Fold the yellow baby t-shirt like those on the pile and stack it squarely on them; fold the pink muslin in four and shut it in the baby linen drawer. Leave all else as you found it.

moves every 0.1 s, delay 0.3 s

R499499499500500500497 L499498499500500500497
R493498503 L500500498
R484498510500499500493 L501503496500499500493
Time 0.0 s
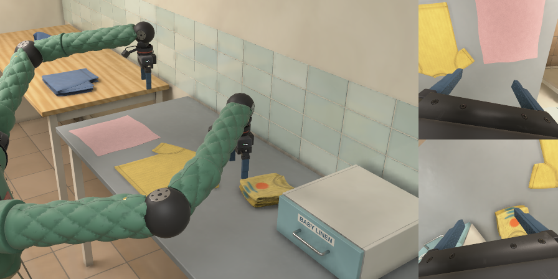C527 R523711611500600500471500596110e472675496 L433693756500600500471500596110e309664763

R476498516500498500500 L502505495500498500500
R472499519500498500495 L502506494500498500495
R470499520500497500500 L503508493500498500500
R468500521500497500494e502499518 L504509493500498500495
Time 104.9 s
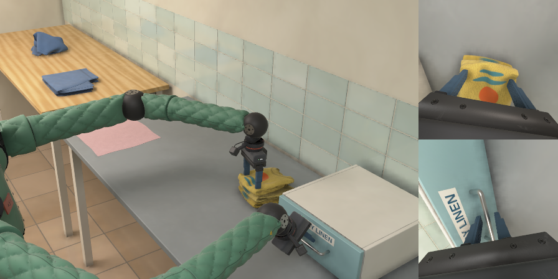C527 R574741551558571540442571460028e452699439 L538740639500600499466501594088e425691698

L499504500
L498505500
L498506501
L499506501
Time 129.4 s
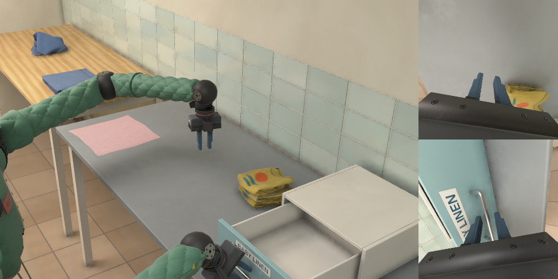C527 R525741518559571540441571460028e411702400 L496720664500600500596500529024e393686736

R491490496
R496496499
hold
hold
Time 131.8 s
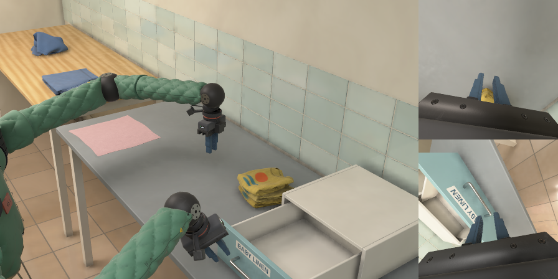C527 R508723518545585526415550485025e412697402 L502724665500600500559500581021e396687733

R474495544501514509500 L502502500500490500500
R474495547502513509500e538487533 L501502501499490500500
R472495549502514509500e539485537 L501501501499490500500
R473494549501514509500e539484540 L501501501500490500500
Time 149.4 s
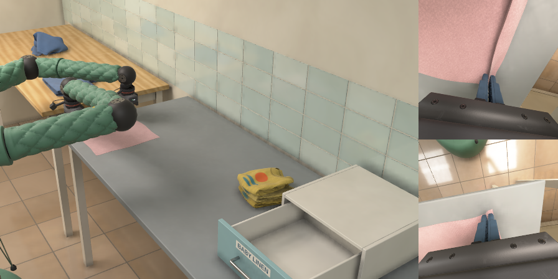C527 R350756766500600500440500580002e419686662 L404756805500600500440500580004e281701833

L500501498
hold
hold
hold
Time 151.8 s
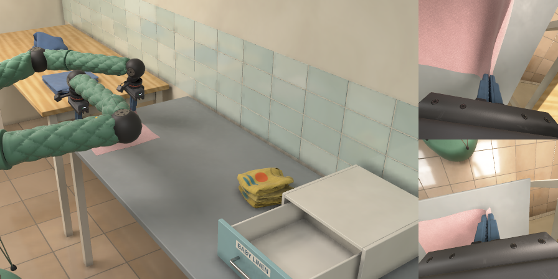C527 R356740757487598517441479578002e426687639 L411740797487598517441479578002e296688824

R509493487503500503500 L509493487504500502500e521481480
R509494487503500502500 L509493487504500502500e521485480
R509495486504500502500 L508494487503500503500e521495481
R509496486504500503500 L508495487503500503500e521491479
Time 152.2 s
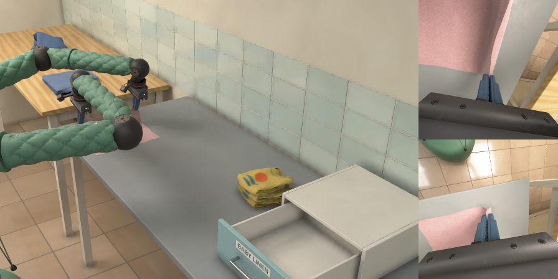C527 R360737752483596522442472577002e427688629 L414737792483596522442472577002e303684818

R509497486503500503500 L509496487504500502500e521486477
R509497487503500502500 L509496486504500502500e521490477
R509499487504500502500 L508499487503500503500
R508501487504500503500 L508501488503500502500
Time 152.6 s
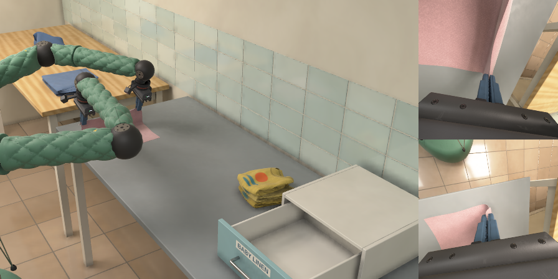C527 R365735746479594527444466575002e429691618 L419735786479594527444466575002e309676811

R508502487503500503500 L509502487504500502500e522498476
R509502487503500503500 L509502487504500502500e522492473
R509502487504500503500 L508501487504500503500e520496474
R508504487504500502500 L507503488504500503500e520505477
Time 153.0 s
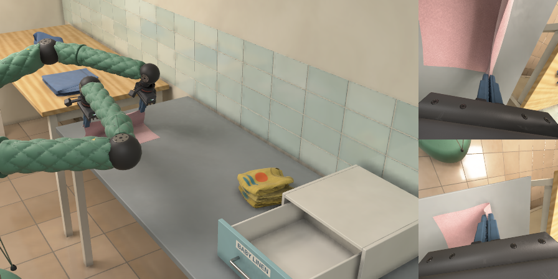C527 R369735741476592532445460573002e429695607 L423735781476592532445460573002e316672803

R508505488503500502500 L508505489503500502500e521509478
R507505489503500503500 L507507489503501502500e520504476
R507506490504500503500 L507506489504501503500e520499471
R507507489504500502500 L506506489504500503500e520503472
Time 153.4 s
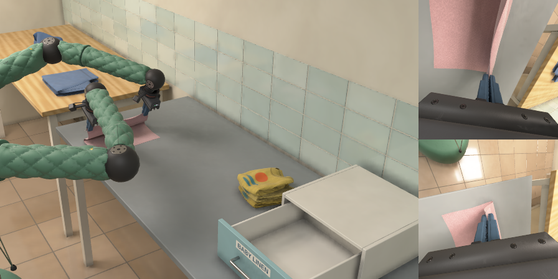C527 R373737735472589537447454571002e428699596 L427737775472588537447453571002e323668794

R506508490504500502500 L506506489504500502500e520510476
R505509491504500503500 L505508492503500502500e518514480
R504508493503500503500 L505509493503500502500
R504510493503500503500 L504510493504500502500
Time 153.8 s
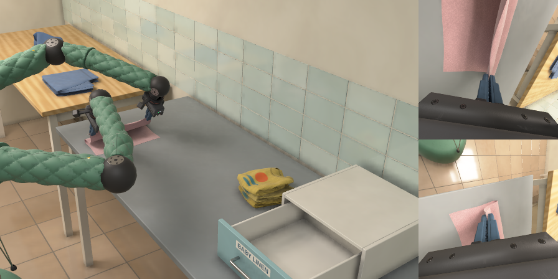C527 R377740730469585541449448568002e426703587 L431740770468585542449448568002e329667785

R504509493504500502500 L503509493504500503500
R504510493504500502500 L503510494504500503500
R503510495504500502500 L502510495504500502500
R502511497503500503500 L501510497504500502500
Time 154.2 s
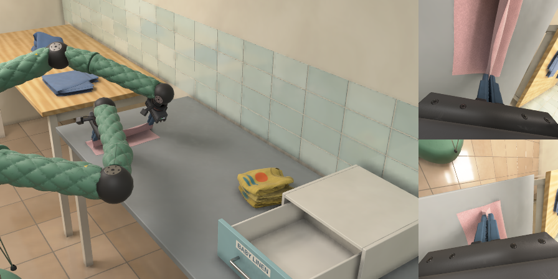C527 R380744727465582546451443566002e425707580 L433744767466582546451443566002e334669779

R501511497503500503500 L501510498503500503500
R500511498504500503500 L500511498503500503500
R499510499504500502500 L499511499504500502500
R499506500 L499506499
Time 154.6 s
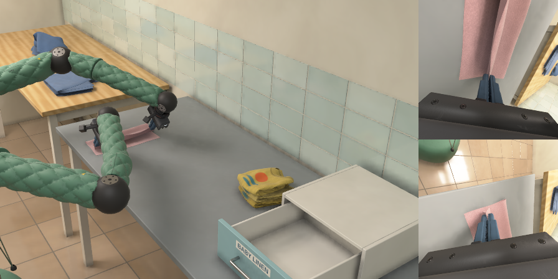C527 R382749724462578550453437562002e423712573 L435749765462578550453437562002e338673774

hold
hold
hold
hold
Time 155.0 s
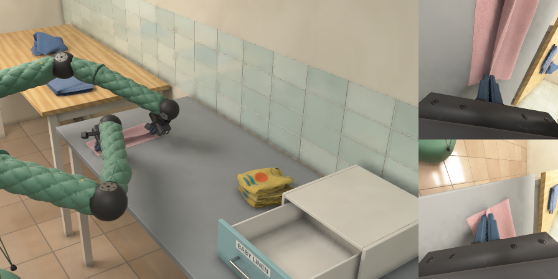C527 R382754724460574553455433559002e421716570 L436754764460574554455433559002e340677771

hold
R498498501 L498499501
R497498502 L497499502
hold
hold
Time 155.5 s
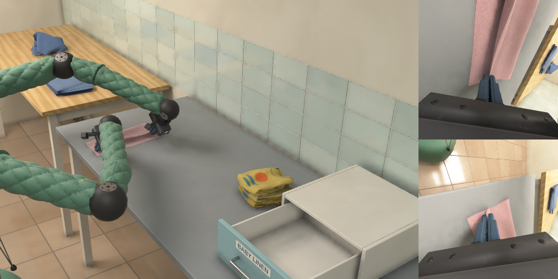C527 R382754724460574554455433559002e421716570 L436754764460574554455433559002e340677771

hold
R498496501500500500512 L499495501500500500512
R498494502500500500526 L498493502499500500526
R498493502498500499500e503494505 L497492502498500499500
R498493501497500498528e503493507 L497492501497500498522e501502499
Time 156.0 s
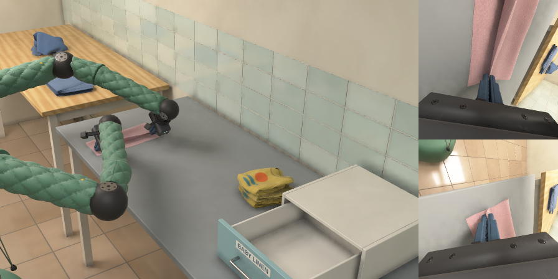C527 R382754724460574553455433559002e422716571 L435754765460574554455433559002e340677772

R499494499495500496500 L499494499495500496500e500502501
R501497497493500495505 L502496497493500494504e500505504
R503498494491500494500 L503498494491500494500e499508505
R505497492490500493500 L505498492490500493500
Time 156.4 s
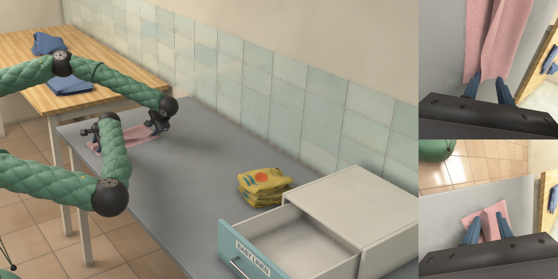C527 R381751725461576552454435561036e422713573 L435751765461576552455435561036e339675773

R506498490490500492500 L506499490490500493500
R506499489491500492500 L506499490491500493500
R506500490490500493500 L506499490491500493500
R505500492491500493500 L505499491491500493500
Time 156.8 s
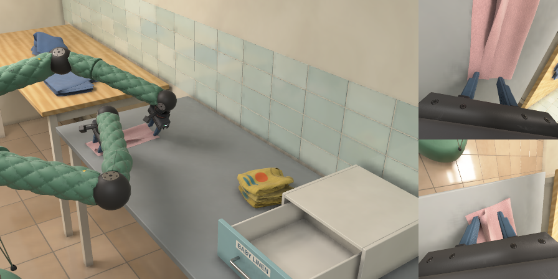C527 R383751723467584542450446568041e424709576 L437751763468585542449447568040e336674778

R502500496494500495500 L502500496494500495500
L499499499
R499498500
hold
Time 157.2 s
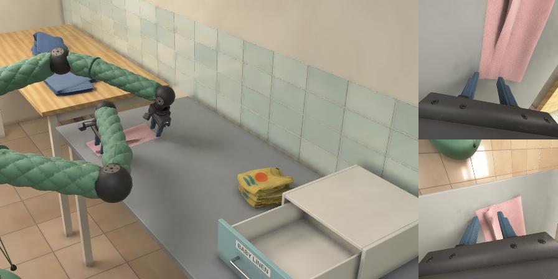C527 R386751718477592531445461574041e425704579 L440751759477592531445461574040e334676782

L498498501499500500500
R498496504498500499500 L495496502498500499500
R498494507496500497497 L492494504496500497497
R498493510494500496500 L489493505495500495500
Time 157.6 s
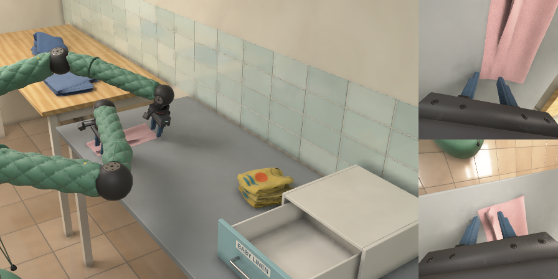C527 R386751718478593529444464575041e425704580 L440751758478593529444464575040e333676783

R498493511494500495500 L487493506494500495500
R498493512493500495497 L486493505493500495497e487503519
R498494512493500495494 L486494505492499495494e485504520
R498495513492499494500 L485495505492499494500
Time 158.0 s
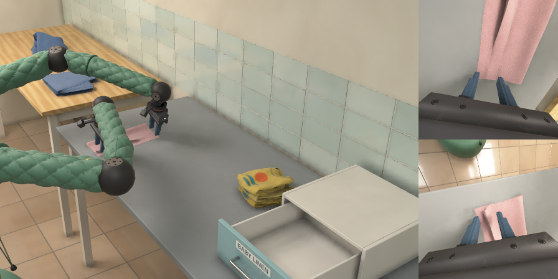C527 R386750720481595524443469576038e426701586 L438750760482595525443469576037e329675789

R498497514492499494497e503488537 L484497507492500494500
R497500517492500494500 L482500508492500494500
R497502518492500494500 L480502507491500494495
R498505517492500494500 L481505507492500495500
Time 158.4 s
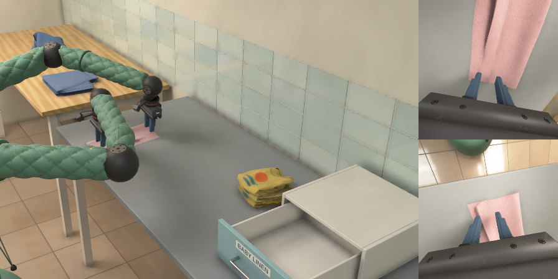C527 R386748726489598514441482579032e428697598 L432748762489598514440482578031e320674800

R498506516493500494496 L483506506492500495500
R498506510494500495500 L488506504494500495500
R498506506496500496500 L493506502495500496500
R499505502 L497506500
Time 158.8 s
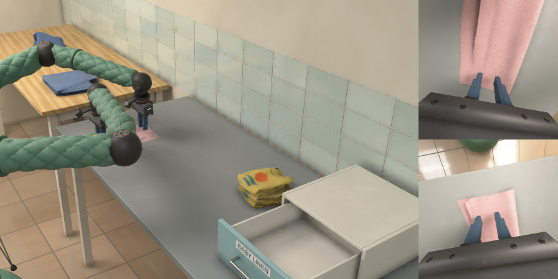C527 R385749733497600502440497580029e429692613 L425749765498600503440497580026e309677812

R498506501499500499500 L498506500e503508499
R499505500 L498505500
R498504500 L499503500
L498502501
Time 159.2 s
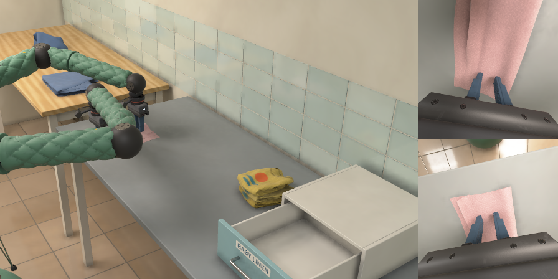C527 R385752736503600496440505580025e428691621 L422753766503600495440506580026e304682817

hold
hold
R499499500 L499498500
hold
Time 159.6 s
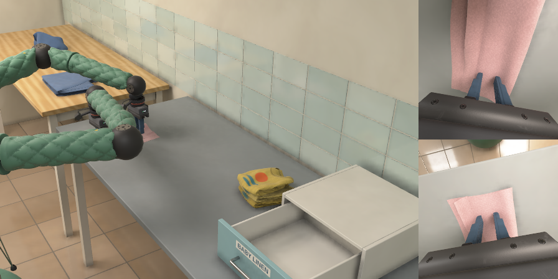C527 R385755736503600495440505580025e428692622 L421755766503600495440506580026e303682817

hold
L499499500
R499499500
R499500500 L499500500
L499500500
R499500500 L499501500
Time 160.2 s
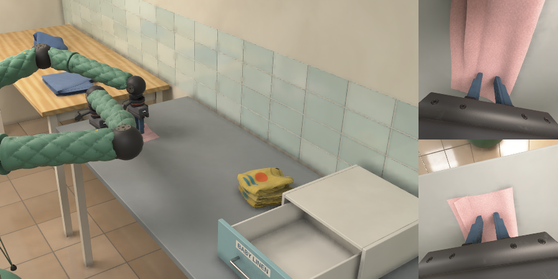C527 R385755736503600496440505580025e428692622 L421755766503600495440506580026e303682817

R499500500
R498501500 L498500500
L498500500
R499500500
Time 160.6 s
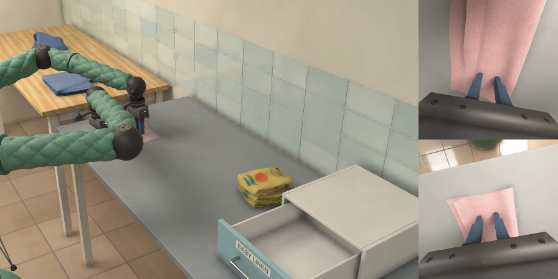C527 R385755736503600496440505580025e428692621 L422756766503600495440506580026e304682817

L499501500
R499500500500500500506 L499501499500500500504
R500500499 L500500498
R501500498501500500509 L501500498500500500509
R501500497 L501500498501500501500
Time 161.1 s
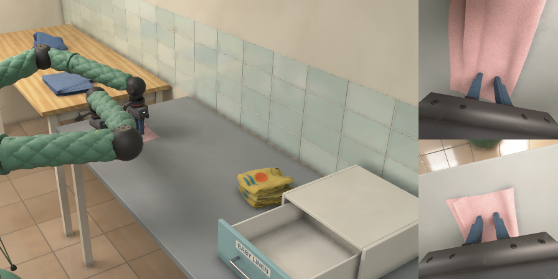C527 R385756736503600496440505580025e429693621 L422756766503600496440505580026e304683817

R501500497500500501506 L500500497501500501506
R501500498 L501500497
R501500498500500500505 L501499497500500500505
R500500498 L501499497
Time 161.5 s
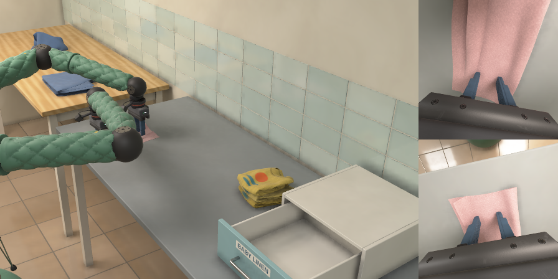C527 R385756735502600497440504580036e429693620 L422756766502600497440504580036e305682816

R500500497500500500506 L501500497500500500506
R501500497 L500500497
R501500497500500500505 L500500497500500500505
R501500497 L501499498
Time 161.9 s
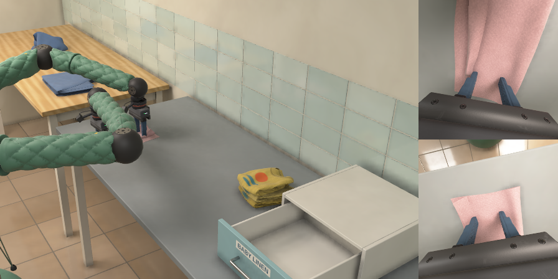C527 R386756734502600497440503580048e429694618 L423756764502600497440503580048e306682815

R501500497500500500506 L501499498500500500506
R501500497 L501500498
R501500498500500500505 L500500497500500499506
R501500498 L500500497
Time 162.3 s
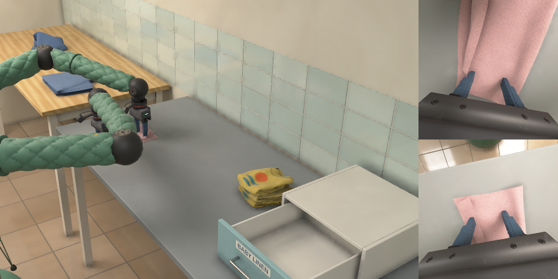C527 R387756733501600498440502580059e429694616 L424756763501600498440502580059e308682814

R501500498500500499506 L501499497500500500505
R501500497 L501500497
R501500497499500500505 L501500497499500500506
R501500497 L501499497
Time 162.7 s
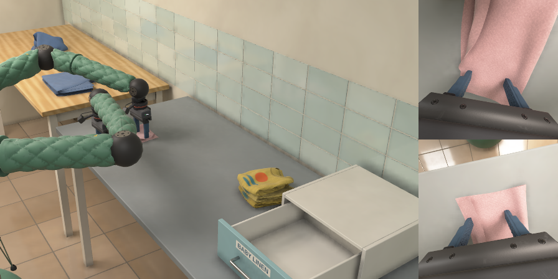C527 R388756732501600498440502580070e429694615 L424756762502600498440502580071e308682813

R501500497500500500506 L501500497500500500505
R501500497 L501500497
R500500497500500499505 L501499497500500499506
R500500498 L500499497499500499500
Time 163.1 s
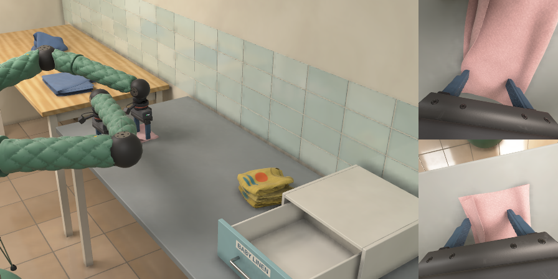C527 R389756731500600498440502580081e429695613 L425756761501600498440502580082e310683812

R500500498499500500506 L500499498499500499505
R501500497 L501500498
R501500497499500499505 L501500497500500500505
R501500497 L501499497
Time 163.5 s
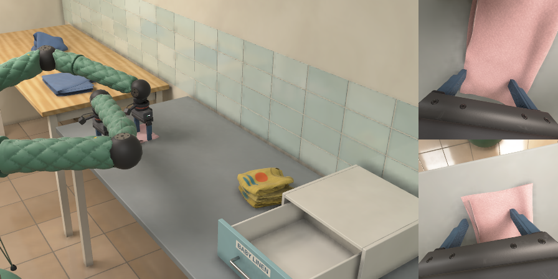C527 R389756730501600499440501580093e429695611 L426756760501600499440502580093e311683811

R500500498 L501499498
L500499499499500499500
hold
hold
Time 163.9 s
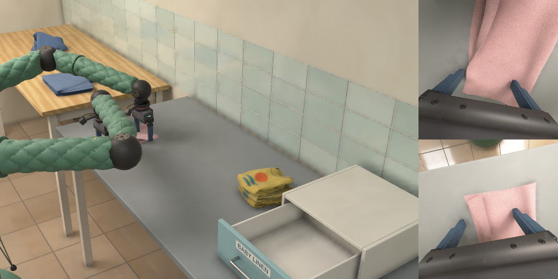C527 R390756729501600499440501580104e429695610 L427756759500600499440501580104e312683810

R499498499500500500500 L499497499
R499495499 L499493499
R499492499 L499490499500500500500
R499490500500500500497 L499488500
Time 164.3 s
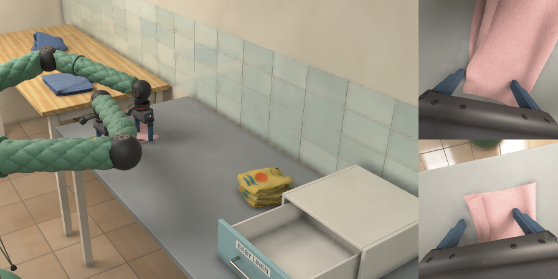C527 R390756729501600499440501580104e429695610 L427756759501600499440501580104e312683810

R499489499500501500500 L499489500
R500488499500500500492 L499491500500500500496
R501487497500497500500 L498493500
R503486494500494500489 L498496500501500500486
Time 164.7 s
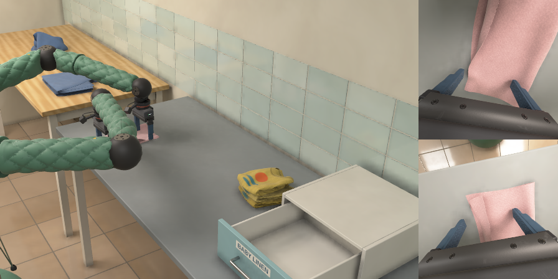C527 R391754728500600499440501580103e429694609 L427753758501600499440501580103e312681810

R508483487500490500500 L498498501
R515480479500486500489 L498498501500500500489
R522479470500484500500e496495466 L497498501
R527480464500483500489 L496499502500500500489
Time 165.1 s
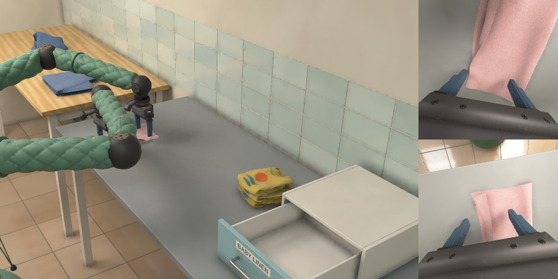C527 R392749727500600499437501577084e429692607 L427751758501600499440501580090e312680810

R530481462500483500500
R530483464500484500493 L497499502
R530486467499484500500 L497499501
R530489471499484500494e493503473 L497500500500500500497
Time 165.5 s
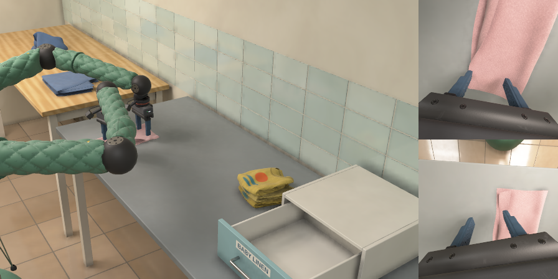C527 R401741715500600500421500561062e427690592 L427751759500600499440501580068e311680811

R531490473500485499500e492500475 L497501500
R532491475500486499495 L497502500
R532492477500486500500 L497503499
R532492479500487500495 L498503499e505506497
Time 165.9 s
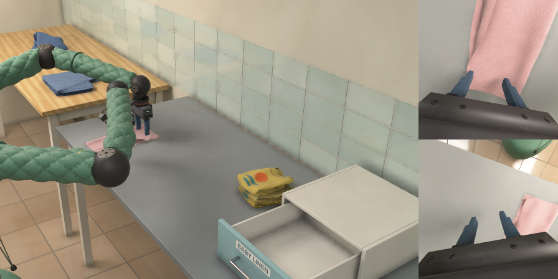C527 R414736701500600500409500541049e423691576 L426751759500600500440501580065e310680811

R531494481500488499500 L498504499e506505496
R528495483499489499497 L498504499500500500497e506506496
R525497485499491500500 L498504499
R522497487500492500500 L498503500
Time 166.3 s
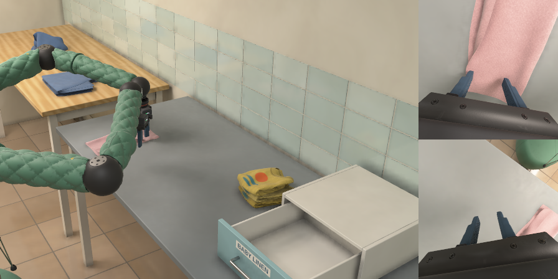C527 R428733691499600500402499521039e420691566 L425753759500600500440501580065e310681811

R513498493
R503498498500498499500
hold
hold
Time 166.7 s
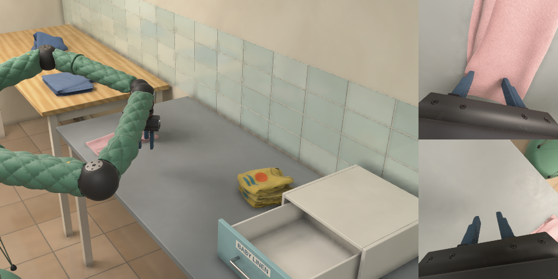C527 R440732684499600500400500507036e418692561 L425755759500600500440500580062e311682811

hold
hold
L496499498
L493498496
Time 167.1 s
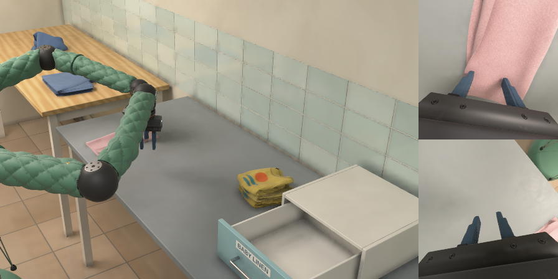C527 R441732684500600500400500505036e418692561 L425755759500600500440500580062e310682811

L491498495
L491498494
L490499493
L490499493
L488499492
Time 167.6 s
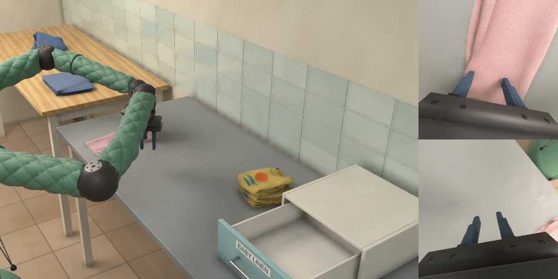C527 R441732684500600500400500505036e418692561 L423755757500600500440500580062e309682812

L487498492e500501500
L487498492e501500499
L487498491
L486499491
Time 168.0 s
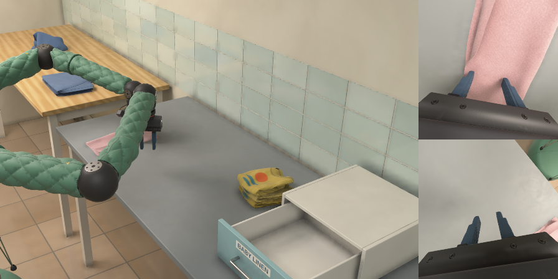C527 R441732684500600500400500505036e418692561 L419755754500600500440500580062e308681814

L486499491
L486499490
L485499490
L485498489500501500500
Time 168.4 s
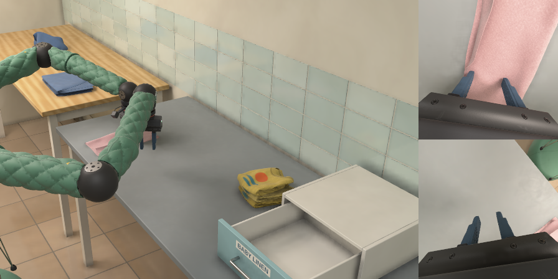C527 R441732684500600500400500505036e418693561 L414755750500600500440500580062e306680815

L484498489e500499500
L484498489
L484498490
L484499490
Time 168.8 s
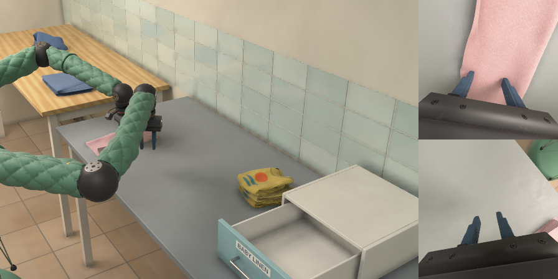C527 R441732684500600500400500505036e418693561 L408755746500600500440500580062e304679816

L484499489
L484499489
L483499488
L484498488e501499499
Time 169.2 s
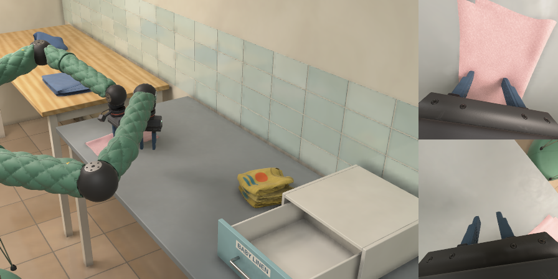C527 R441732684500600500400500505036e418692561 L402755741500600500440500580062e302678817

L484498488
L484498488
L484499489
L485499489
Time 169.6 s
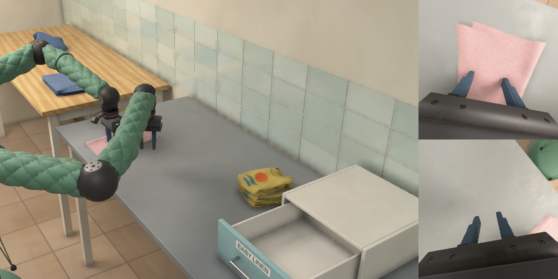C527 R441732684500600500400500505036e418692561 L396755736500600500440500580062e301677818

L485499490
L485499489
L486498489
L486498489
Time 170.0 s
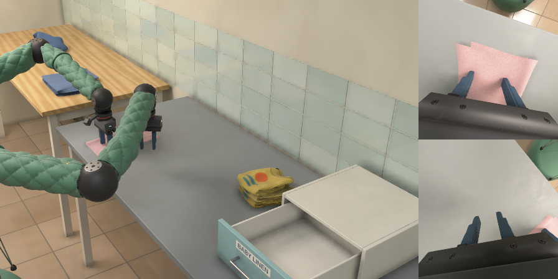C527 R441732684500600500400500505036e418692561 L390755731500600500440500580062e300676818

L487499490e503500498
L488499490
L490498490
L492498490
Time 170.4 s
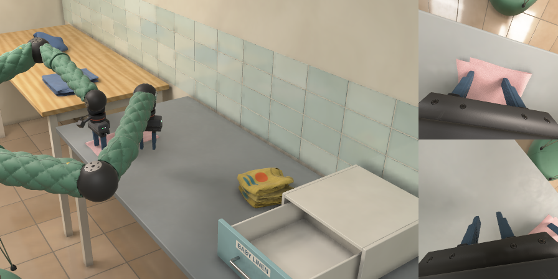C527 R441732684500600500400500505036e418693561 L384755727500600500440500580062e300675818

L494498491
L495498491
L496497491
L498497491
